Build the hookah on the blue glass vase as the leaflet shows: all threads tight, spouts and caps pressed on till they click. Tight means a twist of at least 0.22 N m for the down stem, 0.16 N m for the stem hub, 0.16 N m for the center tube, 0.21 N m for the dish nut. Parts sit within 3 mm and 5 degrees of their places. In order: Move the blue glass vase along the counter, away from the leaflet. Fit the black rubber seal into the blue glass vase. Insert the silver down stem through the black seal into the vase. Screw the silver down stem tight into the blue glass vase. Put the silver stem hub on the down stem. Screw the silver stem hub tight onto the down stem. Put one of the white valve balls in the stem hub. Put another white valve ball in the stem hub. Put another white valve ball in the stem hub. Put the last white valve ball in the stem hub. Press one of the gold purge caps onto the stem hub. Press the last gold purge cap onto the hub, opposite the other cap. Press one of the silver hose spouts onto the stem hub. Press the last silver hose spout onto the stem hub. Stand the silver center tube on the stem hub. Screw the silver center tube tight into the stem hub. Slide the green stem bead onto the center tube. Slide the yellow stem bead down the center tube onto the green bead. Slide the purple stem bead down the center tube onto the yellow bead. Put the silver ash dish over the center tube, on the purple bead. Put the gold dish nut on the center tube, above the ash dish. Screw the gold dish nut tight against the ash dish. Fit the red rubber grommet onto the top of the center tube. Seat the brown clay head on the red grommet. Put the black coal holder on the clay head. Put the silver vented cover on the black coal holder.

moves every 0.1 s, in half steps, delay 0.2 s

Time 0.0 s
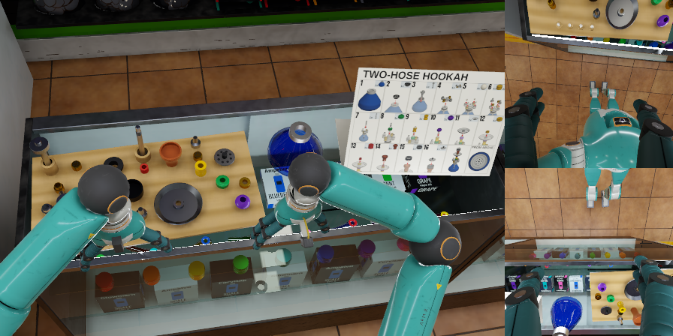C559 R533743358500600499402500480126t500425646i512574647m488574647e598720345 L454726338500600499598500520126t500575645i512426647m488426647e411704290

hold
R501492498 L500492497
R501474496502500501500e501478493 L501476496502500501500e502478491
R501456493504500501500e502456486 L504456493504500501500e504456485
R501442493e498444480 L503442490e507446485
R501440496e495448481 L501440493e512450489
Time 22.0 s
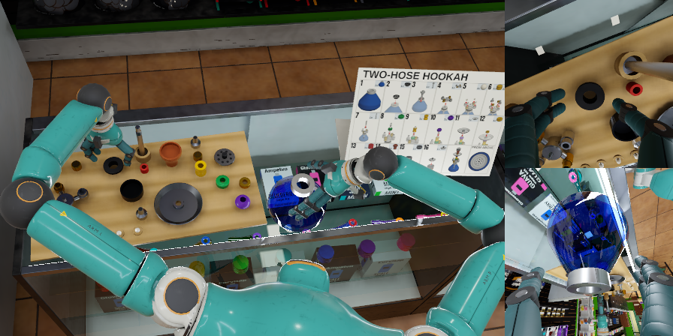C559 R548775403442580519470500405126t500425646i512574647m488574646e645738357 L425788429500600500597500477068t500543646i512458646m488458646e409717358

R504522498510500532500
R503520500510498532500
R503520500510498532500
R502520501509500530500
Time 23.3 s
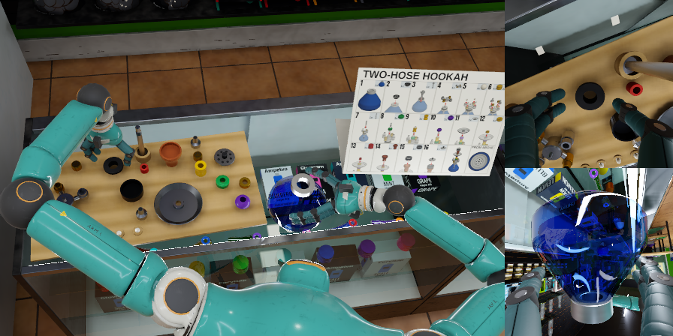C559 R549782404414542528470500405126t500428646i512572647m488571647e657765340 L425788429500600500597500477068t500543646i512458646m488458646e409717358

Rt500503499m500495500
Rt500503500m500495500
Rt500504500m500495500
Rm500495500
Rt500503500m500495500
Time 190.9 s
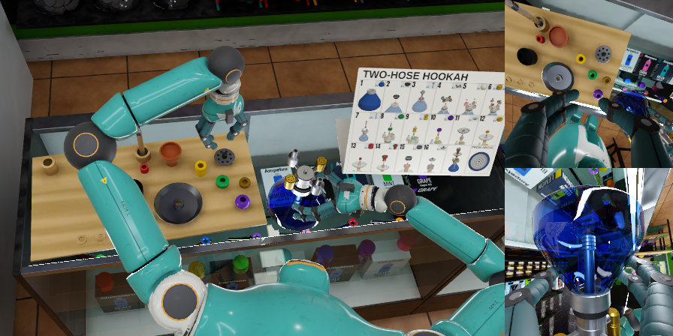C559 R549780404413541528469501405090t500448646i512562648m488549647e657764340 L493746420498600497592503538027t500522645i512478647m488478647e436704382

L402512540501492498500
L403514542502492501500
L403514542502490501500
L403518542503490500500e477510481
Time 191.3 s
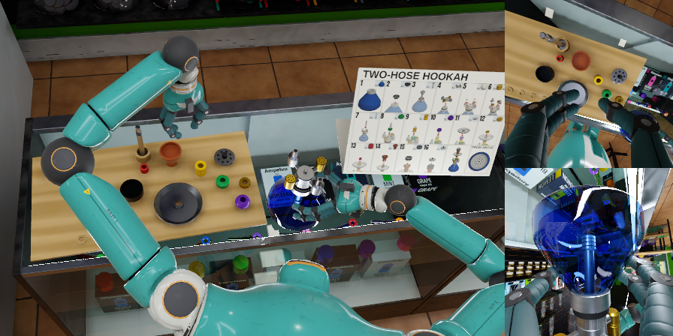C559 R549780404413541528469501405090t500448646i512562648m488549647e657764340 L472748428500600498589501545027t500522645i512478647m488478647e426708376

L406526539503492500500e480510483
L414534538503494500500e485512490
L435540529502494501500
L459540518
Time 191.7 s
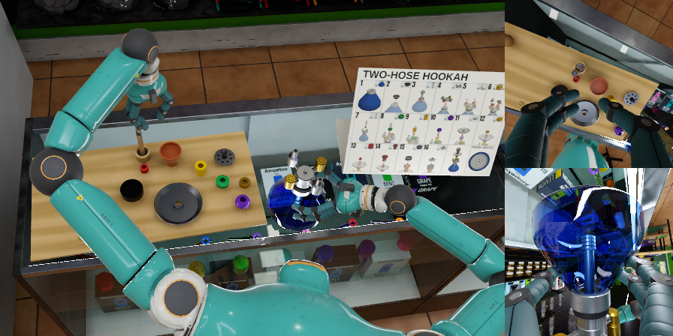C559 R549780404413541528469501405090t500448646i512562648m488549647e657764340 L451753437500600500586500550027t500522645i512478647m488478647e421711372

L480522509
L493508505
L500502503
hold
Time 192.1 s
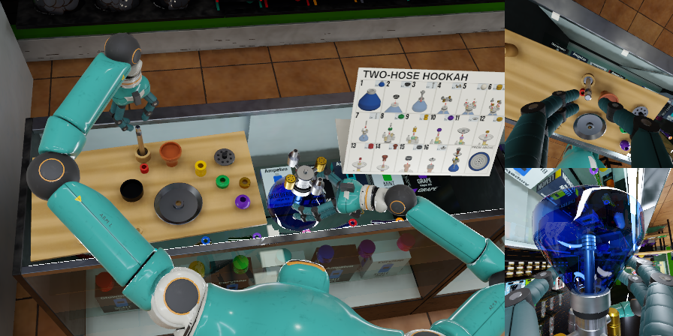C559 R549780404413541528469501405090t500448646i512562648m488549647e657764340 L443759440500600500585500552027t500522645i512478647m488478647e419714371

hold
hold
L503518503
L504536501
L504544501
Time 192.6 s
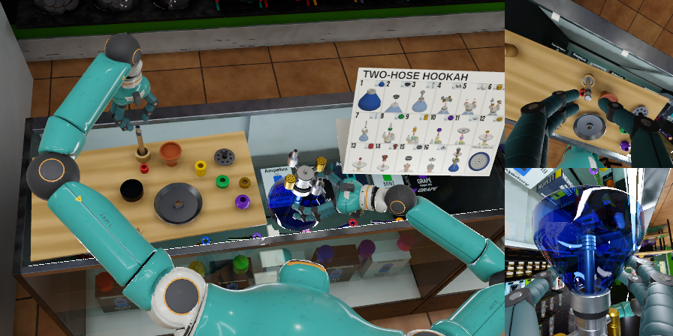C559 R549780404413541528469501405090t500448646i512562648m488549647e657764340 L443759440500600500585500552027t500522645i512478647m488478647e419714371

L502544501
L500544503
L500542503t500497500i500504500m500504500
L500536503t500496500i500505500m500505500
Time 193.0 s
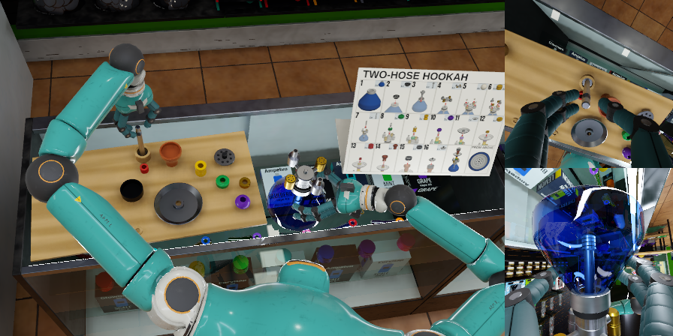C559 R549780404413541528469501405090t500448646i512562648m488549647e657764340 L444768440499600500585500552027t500522645i512478647m488478647e418716371

L499528502i500505500m500505500
L499516502t500496501i500505500m500505500
Lt500496501i500505500m500505500
Lt500496500i500505500m500505500
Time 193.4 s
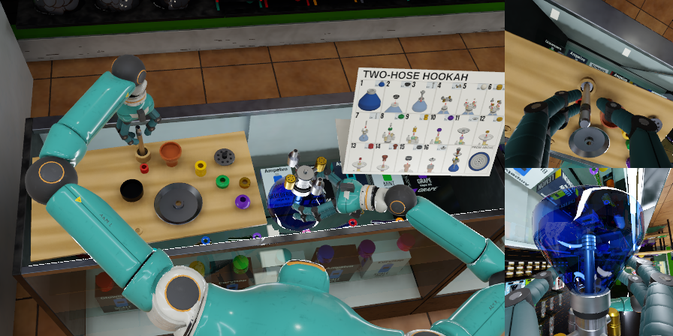C559 R549780404413541528469501405090t500448646i512562648m488549647e657764340 L444775440499600500585500552020t500519645i512482647m488482647e417718371

Lt500495500i500505500m500505500
Lt500498500i500501500m500501500
Lt500495499i500503499m500504499
Lt500497500i500502500m500503500
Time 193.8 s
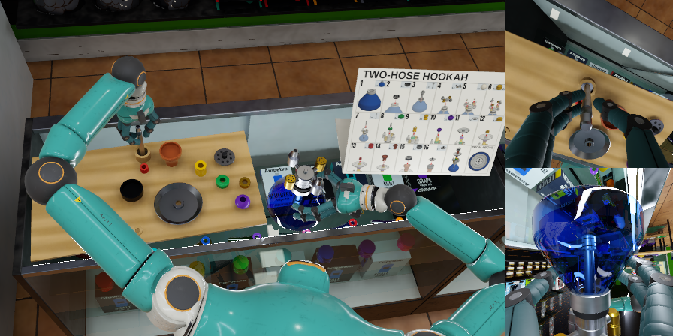C559 R549780404413541528469501405090t500448646i512562648m488549647e657764340 L444776440500600500585500552010t500515646i512488647m488487647e417718371

L500500503t500496498i500503499m500504499
L500486503t500493497i500506498m500506498
L502474501t500492496i500507497m500507497
L502468501t500493497i500505498m500506497
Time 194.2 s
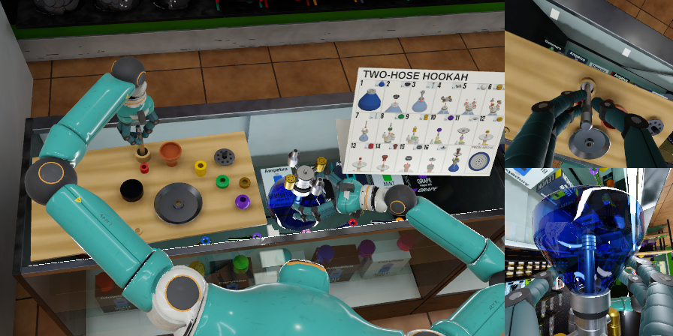C559 R549780404413541528469501405090t500448646i512562648m488549647e657764340 L444776440500600500585500552005t500512646i512489647m488489647e417718371

L500470503t500493497i500505498m500506497
L499482502
Lm500506498
hold
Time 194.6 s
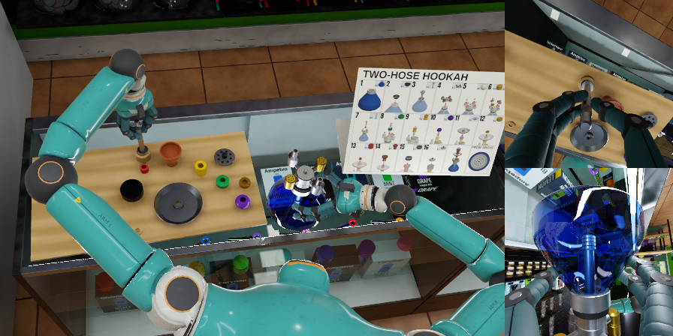C559 R549780404413541528469501405090t500448646i512562648m488549647e657764340 L444769440500600500585500552002t500510645i512491646m488491646e418717371

L500502503
hold
hold
hold
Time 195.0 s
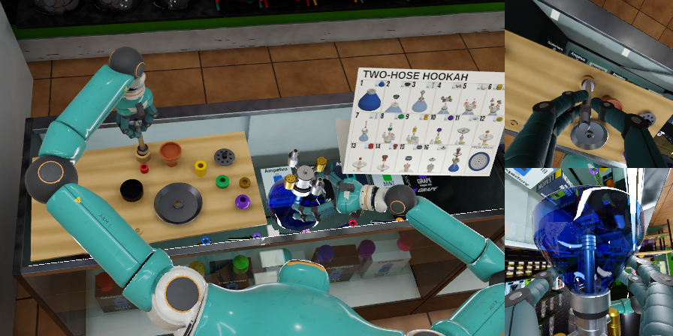C559 R549780404413541528469501405090t500448646i512562648m488549647e657764340 L444769440500600500585500552002t500510645i512491646m488491646e418717371

L500502503
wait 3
L513476497498494499500
L528452492498488499500
L552440484500478500500
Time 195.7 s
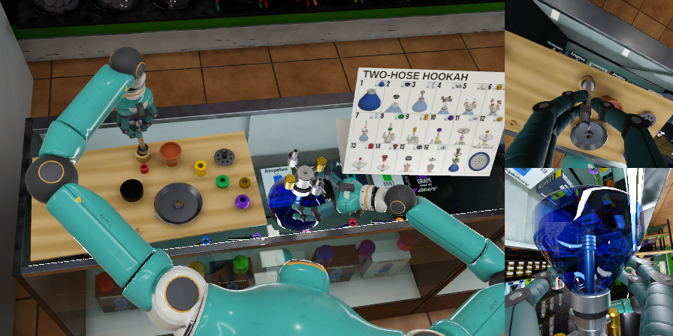C559 R549780404413541528469501405090t500448646i512562648m488549647e657764340 L444769440500600500585500553002t500510645i512491646m488491646e418717371

L574442476500466500500e518474507
L588448472500450500500e524468509
L592456470500438500500
L595462470498432499500
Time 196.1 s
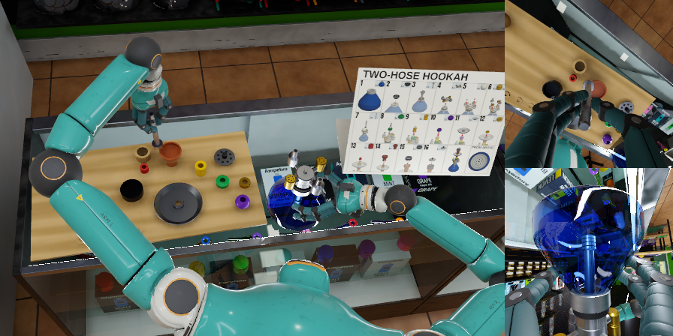C559 R549780404413541528469501405090t500448646i512562648m488549647e657764340 L457756435500600500572500569002t500510645i512491646m488491646e420713372

L597466471498430499500
L597466471498430499500
L596464468498430499500
L596464468498430499500
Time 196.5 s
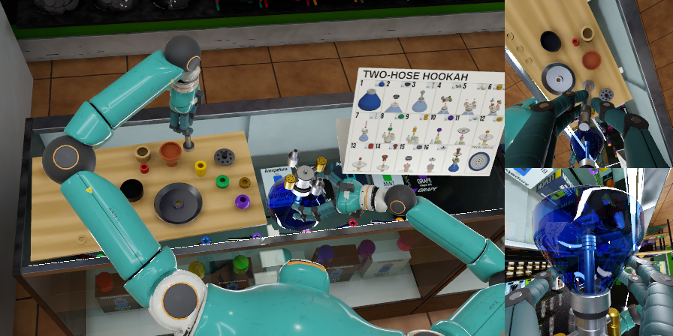C559 R549780404413541528469501405090t500448646i512562648m488549647e657764340 L478747429500600500530500595002t500510645i512491646m488491646e427707376

L598464470498430499500e556462518
L598466470500430500500e561458514
L595464470500432500500
L595464470498432499500
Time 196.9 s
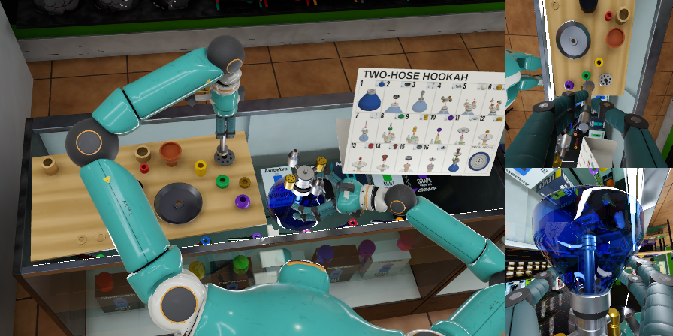C559 R549780404413541528469501405090t500448646i512562648m488549647e657764340 L499740421500600500478500598002t500510645i512491646m488491646e438700380

L597464471500430497500
L598466470501430498500
L596468468500430500500
L595476470498438499500
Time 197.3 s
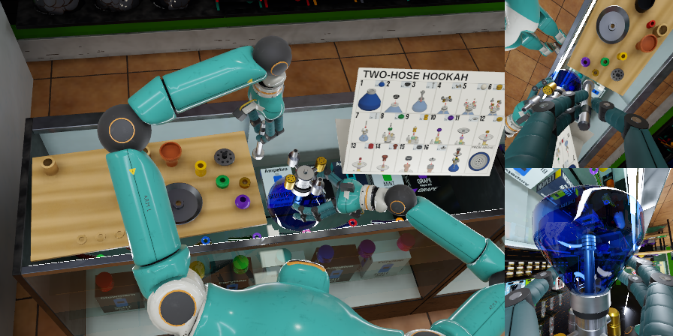C559 R549780404413541528469501405090t500448646i512562648m488549647e657764340 L520732414500600500433500574002t500510645i512491646m488491646e453692383

L593488473500448497500e579470490
L576504477501460498500
L552512484500472500500
L526512493498486499500
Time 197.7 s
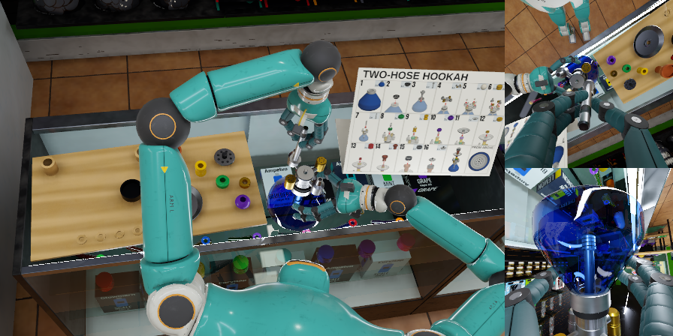C559 R549780404413541528469501405090t500448646i512562648m488549647e657764340 L541727407500600500408500539002t500510645i512491646m488491646e471684382

hold
hold
hold
hold
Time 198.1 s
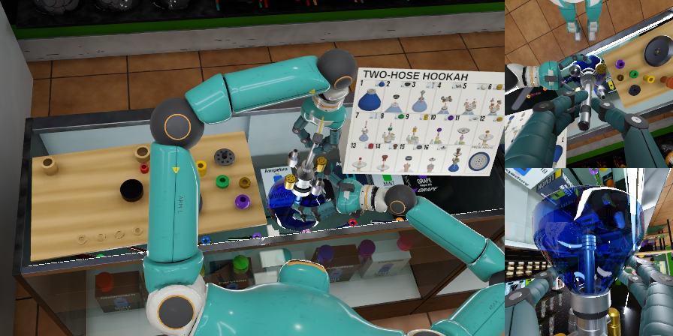C559 R549780404413541528469501405090t500448646i512562648m488549647e657764340 L546729405500600500405500530002t500510645i512491646m488491646e477683381

hold
L497506503497500497500
L496512502494500495500
L496514502
L499510502
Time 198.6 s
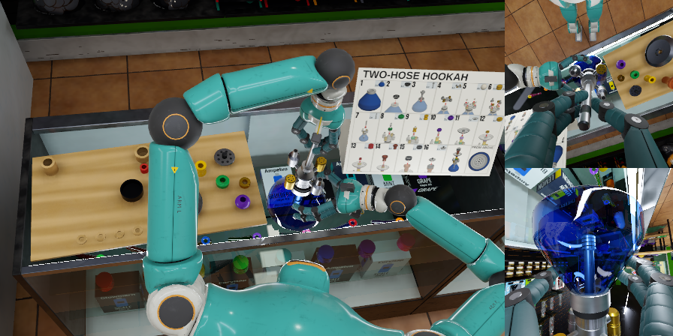C559 R549780404413541528469501405090t500448646i512562648m488549647e657764340 L546730405501600498405502530002t500510645i512491646m488491646e476683381

L499508502498500499500
L499510502
hold
hold
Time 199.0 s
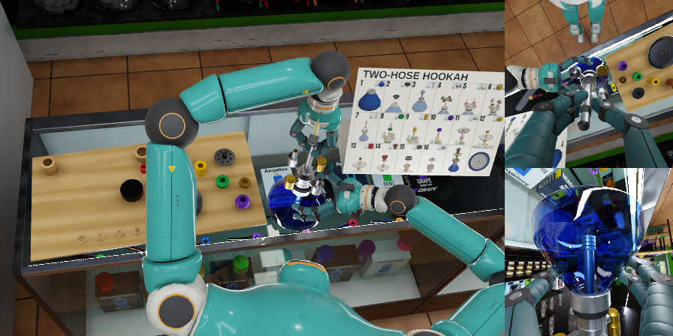C559 R549780404413541528469501405090t500448646i512562648m488549647e657764340 L545732405503600497405504530002t500510645i512491646m488491646e475685382

hold
Lt500494498i500504499m500506497
hold
L500502503503500503500
L500502503506508505500
L502502504506546505500t500495498i500503499m500505498
L503502505503586503500
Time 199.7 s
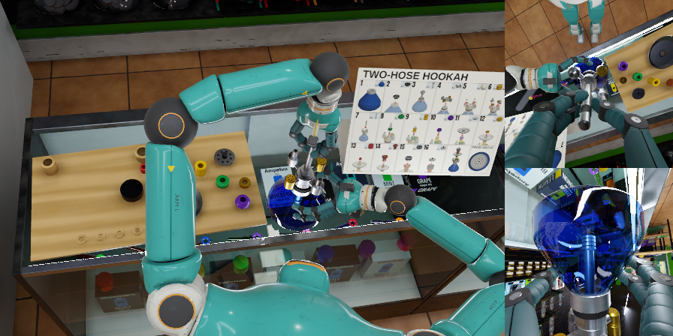C559 R549780404413541528469501405090t500448646i512562648m488549647e657764340 L545733405502600497405503531002t500511645i512491646m488491646e475685382

L504502508500606500500m500504498
L505502507500610500500
L505502507500610500500
L508502506500610500500
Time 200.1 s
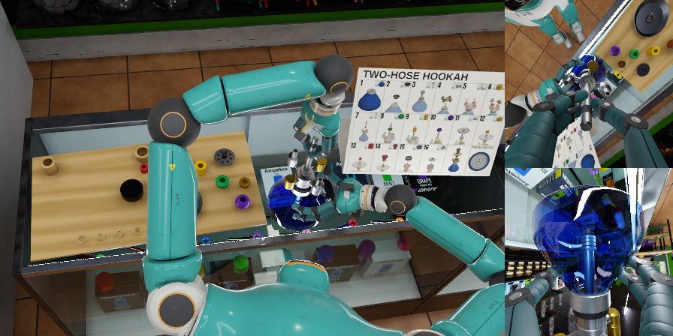C559 R549780404413541528469501405090t500448646i512562648m488548647e657764340 L545733406500600500434500575002t500511645i512491646m488491646e476688385

L508502506500610500500
L507502504500610500500e508518512
L506504502502610501500i500508497m500502500e508514509
L507502501502610501500t500495498i500508497
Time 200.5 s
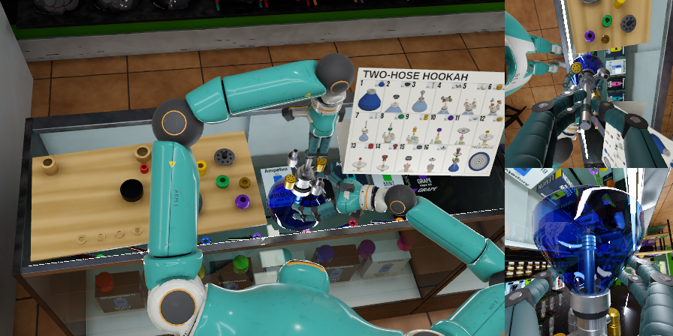C559 R549780404413541528469501405090t500448646i512562648m488548647e657764340 L546733406500600500510500600002t500510645i512488647m488493645e477693389

L507502501500610500500t500496498e505506504
L506502499500610500500i500508497
L504502498500610500500t500498499e500496497
L503504500500610500500
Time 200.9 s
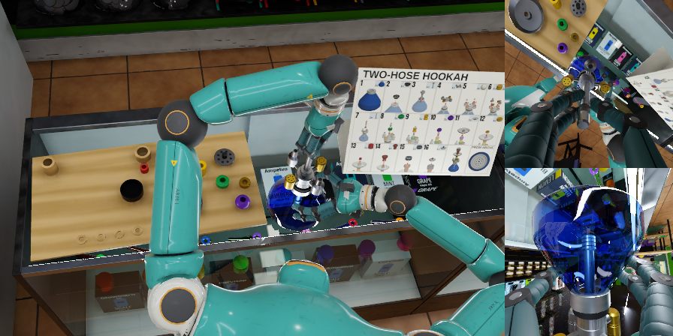C559 R549780404413541528469501405090t500448646i512562648m488548647e657764340 L547733406500600500580500560001t500508644i512487647m488494645e478696390

L503502500500610500500i500508497e497496497
L501502498500610500500t500498499
L501502498500610500500m500499500e497500500
L500502500500612500500e497498497
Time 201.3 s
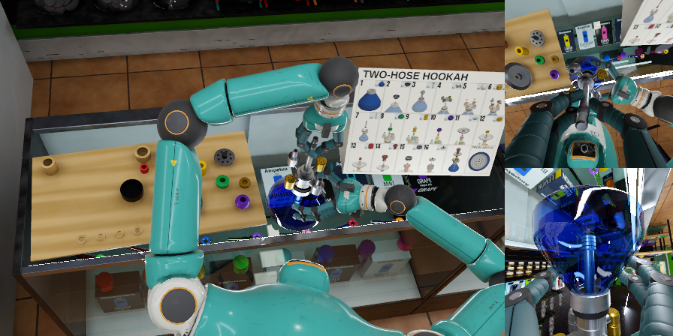C559 R549780404413541528469501405090t500448646i512562648m488548647e657764340 L548733405500600500599500483000t500508644i512486647m488495645e478696390

L500502500500612500500e497502500
L499502502500610500500i500508497e497500500
L500502503500610500500t500497499i500509497e496502502
L500500503500610500500e497498500
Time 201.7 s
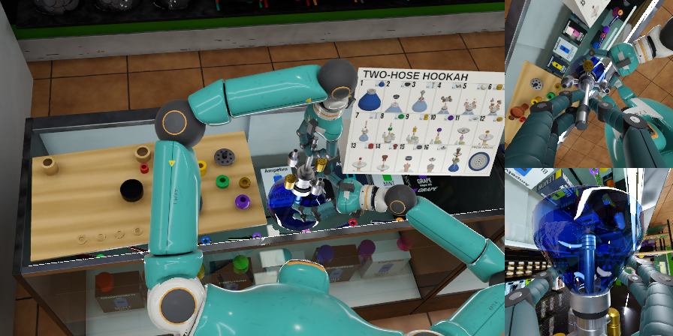C559 R549780404414541529469501405090t500448646i512562648m488548647e657764340 L547733404500600501554501416000t500508644i512487647m488495644e477696390

L500500503499612502500t500496499m500499501e497500500
L500500503500612500500e498498499
L502500504498610499500i500507498m500498501
L502502504500610500500t500497499i500505499e504514508
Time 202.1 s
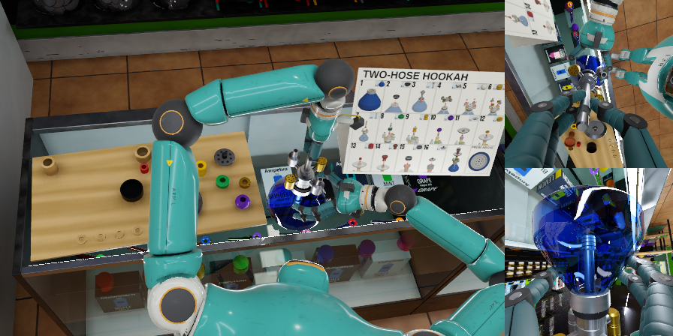C559 R549780404413541529469501405090t500448646i512562648m488548647e657764340 L546733404500600500475500403000t500508644i512488647m488496644e476696391

L502502504500612500500t500499499i500502499m500499500
L503502503499604502500t500501500i500499500
L503502503499564502500t500502500i500498500m500497500
L504502501500524500500t500503500i500496500m500495501
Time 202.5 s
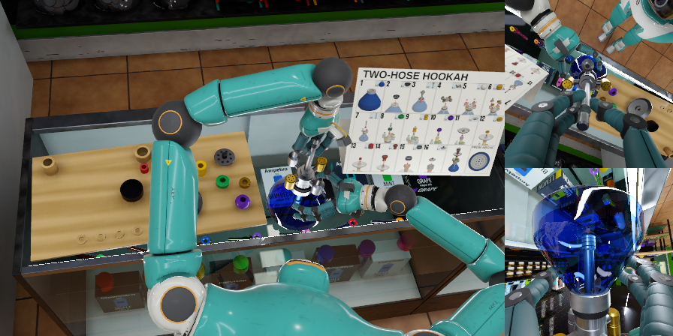C559 R549780404414541529469501405090t500448646i512562648m488548647e657764340 L545733405500600501412501453000t500509644i512488647m488496644e476699392

Lt500504500i500495500m500493501
L503500497500494500500t500507500i500494499m500486502
L504500495500456500500i500498500m500484503
L504500495498414499500t500504501m500484503e497478487
